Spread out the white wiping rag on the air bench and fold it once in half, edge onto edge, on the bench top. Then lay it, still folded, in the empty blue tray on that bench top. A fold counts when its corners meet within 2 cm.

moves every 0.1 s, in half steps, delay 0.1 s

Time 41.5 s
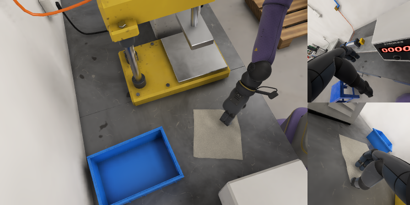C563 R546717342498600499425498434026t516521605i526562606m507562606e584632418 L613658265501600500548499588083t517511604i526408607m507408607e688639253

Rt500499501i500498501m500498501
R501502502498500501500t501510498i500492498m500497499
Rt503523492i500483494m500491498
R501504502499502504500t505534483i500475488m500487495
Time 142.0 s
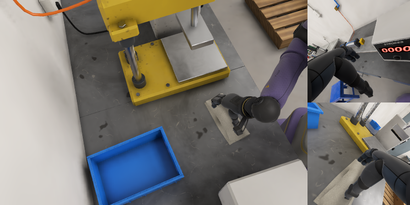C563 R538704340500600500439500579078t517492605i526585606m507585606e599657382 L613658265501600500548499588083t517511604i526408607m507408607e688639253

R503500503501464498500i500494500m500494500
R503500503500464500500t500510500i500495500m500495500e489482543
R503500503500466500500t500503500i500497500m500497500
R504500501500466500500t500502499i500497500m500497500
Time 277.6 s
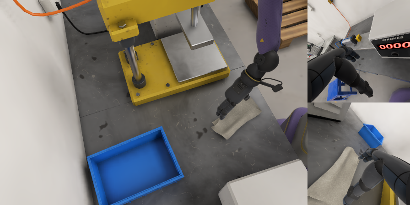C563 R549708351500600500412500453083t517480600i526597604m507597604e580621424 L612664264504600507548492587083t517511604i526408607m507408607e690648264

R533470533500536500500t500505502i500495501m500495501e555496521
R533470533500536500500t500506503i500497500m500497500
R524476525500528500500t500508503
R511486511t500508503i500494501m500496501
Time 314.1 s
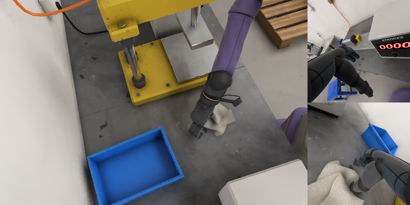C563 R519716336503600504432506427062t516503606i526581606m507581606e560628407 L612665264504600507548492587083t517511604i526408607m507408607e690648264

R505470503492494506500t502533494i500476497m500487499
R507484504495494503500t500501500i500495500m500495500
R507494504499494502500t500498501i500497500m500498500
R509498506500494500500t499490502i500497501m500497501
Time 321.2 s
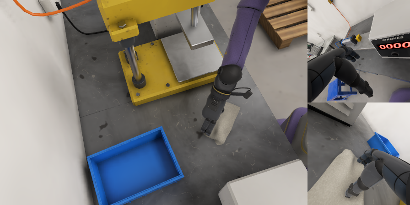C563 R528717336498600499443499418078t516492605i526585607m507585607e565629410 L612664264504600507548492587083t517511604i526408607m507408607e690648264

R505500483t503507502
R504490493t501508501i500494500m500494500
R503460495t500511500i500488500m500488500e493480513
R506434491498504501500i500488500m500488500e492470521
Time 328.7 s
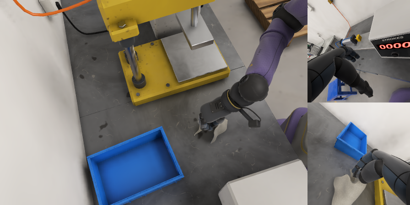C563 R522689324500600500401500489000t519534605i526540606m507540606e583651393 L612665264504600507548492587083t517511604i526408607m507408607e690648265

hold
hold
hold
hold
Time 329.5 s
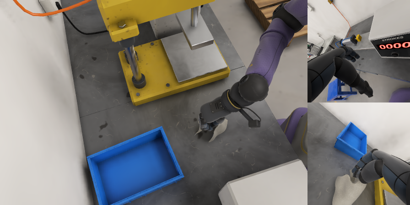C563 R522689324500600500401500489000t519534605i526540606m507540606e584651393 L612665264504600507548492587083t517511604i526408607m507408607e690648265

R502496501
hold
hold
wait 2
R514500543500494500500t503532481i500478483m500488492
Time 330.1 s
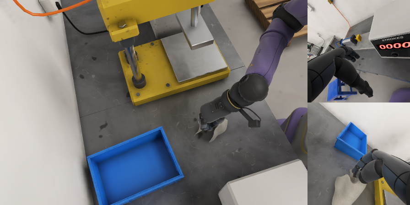C563 R521689324500600500401500489000t519534605i526540606m507540606e583651392 L612665264504600507548492587083t517511604i526408607m507408607e690648265

R523502585500488500500t500516492i500494493m500502498
R526502604500484500500t498492500i500516499m500518501
R525502602498484501500t498480501i500522500m500522501e537436595
R525504600499486502500t497475502i500522501m500519501e537430588
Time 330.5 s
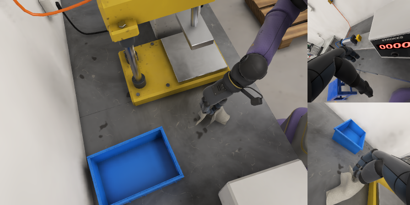C563 R526690344500600500402500478010t518529605i526554606m507554606e592640412 L612664264504600507548492587083t517511604i526408607m507408607e690648265

R523504593500486500500t498484501i500513500m500513500e537432572
R514500557t499494500i500505500m500505500e522456541
R507498520500498500500t501500500i500501500m500501500
Rt500501500
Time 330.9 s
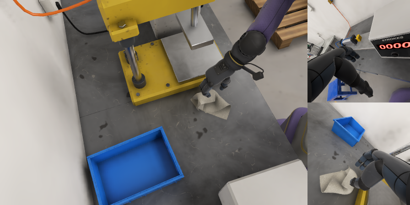C563 R529691357500600500404499472037t517514606i526566607m507566607e597630422 L612664264504600507548492587083t517511604i526408607m507408607e690648264

Rt500501500
hold
hold
R505502497501514502500t500506500i500494500m500494500
R506508493502530507500t500504500i500496500m500497500
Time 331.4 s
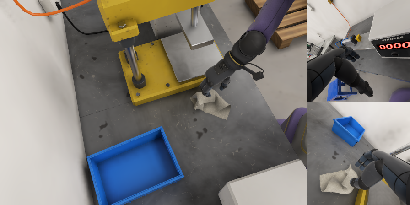C563 R529691357499600500404500473035t517515606i526565607m507565607e598632421 L612665264504600507548492587083t517511604i526408607m507408607e690648264

R508508492502536507500t501516497i500489497m500494499
R508508492502536507500t500504500i500494500m500494500
R506508491502536507500t500502500
R506510491502536507500t500500501i500496500m500496500e516536455
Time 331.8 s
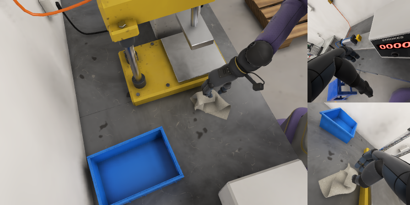C563 R530694355495600503400495500017t517525605i526557606m507557606e607644409 L612665264504600507548492587083t517511604i526408607m507408607e690648264

R506510491502536507500i500497500m500497500e501524465
R506508493502534507500i500499500m500499500e494522469
R506508493502534507500t501514496i500489496m500494498e490522468
R506508491502536507500t500501500i500499500m500499500e486520467
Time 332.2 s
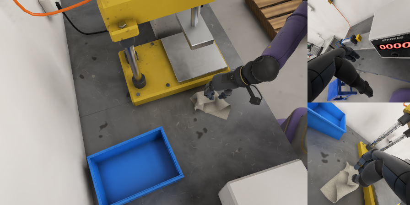C563 R531696353491599506404490526013t517526605i526554606m507554606e606649402 L612665264504600507548492587083t517511604i526408607m507408607e690648264

R506508491502536507500t501510497i500493497m500497499e482518466
R506508491502536507500t499495502i500504502m500504502e480518466
R506508491502536507500e478518465
R504508493502534507500i500504501m500504501e476516465
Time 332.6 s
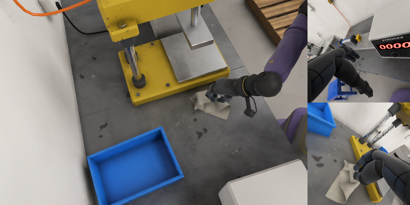C563 R532699351489599511415485551005t517531604i526551606m507551606e602653395 L612665264504600507548492587083t517511604i526408607m507408607e690648264

R504508493502534507500e477516463
R506510493503536505500e487518455
R506510493503536505500t500499500e497518448
R506510493502534507500
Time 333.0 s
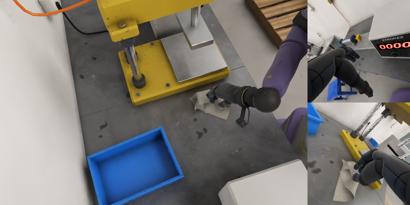C563 R532702350488598516433480572011t517527606i526554606m507554606e599657385 L612665264504600507548492587083t517511604i526408607m507408607e690648264

R505518495502528507500
R503528497501522504500
R499540502501512502500
R496550509500504500500
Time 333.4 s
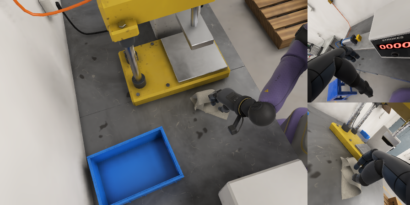C563 R533707349488597520449477583012t516526606i526554606m507554606e600659377 L612665264504600507548492587083t517511604i526408607m507408607e690648265

R494546515
R493536517
R497520512
hold
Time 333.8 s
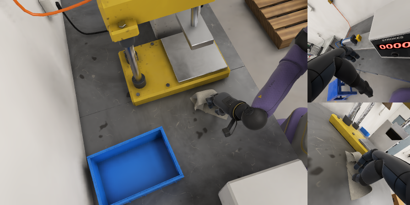C563 R531716351488597520450477583010t516528605i526554606m507554606e599659376 L612664264504600507548492587083t517511604i526408607m507408607e690648265

hold
Rt501497501
Rt501496501
Rt501495501
hold
Rt501494501
R501504502t501489501i500504500m500504500
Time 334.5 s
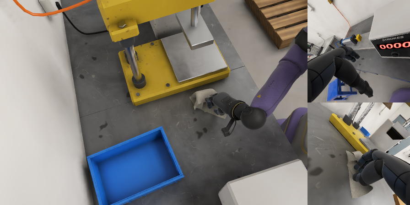C563 R531716351488597520450477583010t517529605i526554606m507554606e599659376 L613665264504600507548492587083t517511604i526408607m507408607e690648265

R499504498491500494500t501488501e492498506
R496506493481498487500t501485501i500506500m500506500e483496516
R494506490483498487500t501482501i500506500m500506500e479496515
R495504488489498493500t501482501i500506500m500506500e480496505
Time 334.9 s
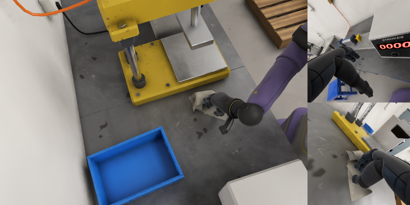C563 R530716350494599510448488585024t516521605i526560606m507560606e596658379 L613665264504600507548492587083t517511604i526408607m507408607e690648264

R494504484495498497500t502480500i500507500m500507500e485498496
R496504484497498497500t502483500i500506500m500506500
R496504484499496498500t502482499i500508500m500508500
R495504486t502484498i500508500m500508500
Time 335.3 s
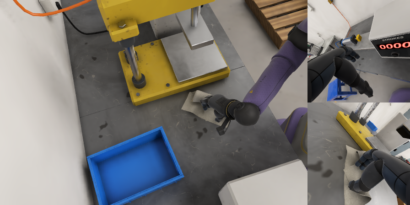C563 R528716347496600506447492584050t517503605i526569606m507569606e594658378 L612665264504600507548492587083t517511604i526408607m507408607e690648264

R495504486500498500500t502486498i500508500m500508500
R495504486500498500500t501487498i500509500m500510500
R495504486500498500500i500508500m500508500
R496502484500498500500t501494499i500495500m500497500
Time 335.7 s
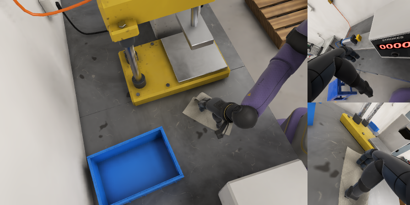C563 R526717344496600505446493584077t517487603i526579606m507579606e592658376 L612665264504600507548492587083t517511604i526408607m507408607e690648265

R496502484t500500501i500506500m500506500
R493500486500498500500t500505502i500511500m500511500
R493500486t500507503
R493502486502498501500t501505502i500510499m500510499
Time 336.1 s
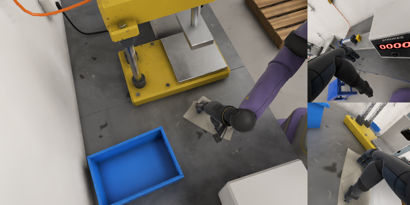C563 R524717340497600504445494583083t515487603i526588607m507588607e590658373 L612665264504600507548492587083t517511604i526408607m507408607e690648265

R495504486502496501500t502501500i500507498m500507498
R495504488t504500500
R498504491
R501504496t504501500i500501500m500501500
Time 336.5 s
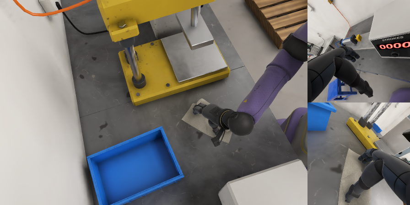C563 R522717338497600504443495582083t515486602i526594605m507594605e589658371 L612665264504600507548492587083t517511604i526408607m507408607e690648265

Rt504502500
Rt504503500
R504502501500500500500t503503501i500495501m500497501
R504504501497500497500t501511503i500483502m500490502
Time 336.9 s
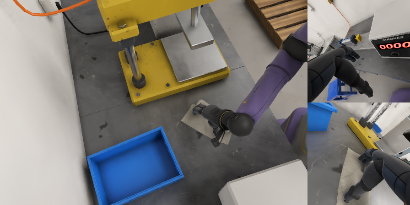C563 R522717338497600504443495582083t517485601i526594605m507594605e589658371 L612665264504600507548492587083t517511604i526408607m507408607e690648265

R503506503495498497500t501527506i500471502m500484503
R506504500499484498500t502533505i500469500m500483502
R514508495501470498500t501525503i500479499m500491501
R518512496502464499500t500524501i500481495m500489497
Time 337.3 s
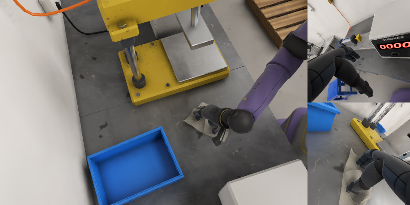C563 R523716336499600500434500575049t519506607i526570608m507570608e589658374 L613664264504600507548492587083t517511604i526408607m507408607e690648265

R518512501504462499500t499514499i500486496m500492498
R518514501504462499500t498505499i500492498m500496499e499490541
R519514499504462501500t498498499i500497500e496488540
R519514497504462501500t497501499i500493500m500496501
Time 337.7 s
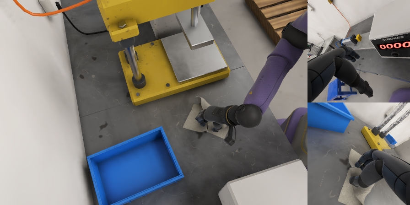C563 R525716335499600500416499555027t520518606i526561605m507561605e589656383 L613665264504600507548492587083t517511604i526408607m507408607e690648265

R520512495504460499500t497498499i500494500
R519512497502460499500m500496500
R519510497502462501500t498496500i500496500m500497500
R522510495502462501500t498495501
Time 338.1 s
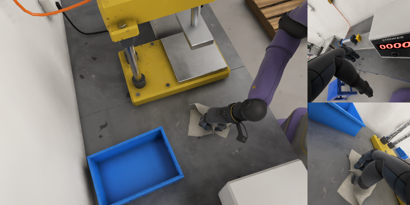C563 R528717333499600500404499529018t518522604i526555606m507555606e588653390 L612665264504600507548492587083t517511604i526408607m507408607e690648265

R520508495502460501500m500499501
R520508495502462501500m500499501
R520508493501462498500e480480530
R520510493501460498500t500496501i500499500e476478529
